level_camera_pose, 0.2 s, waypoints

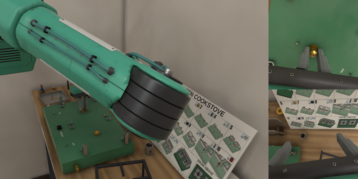R 79 441 784, 44 84 32, 59 0 -80, 110. L -240 630 1122, -1 100 0, -76 -1 -65, 19. Base. Camera 717, 1 42 91, 100 -3 0
R520610446544584532559500420110 L440657531499600500424499435019 B500500500

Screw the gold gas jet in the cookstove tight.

L440658531500600500424500435012
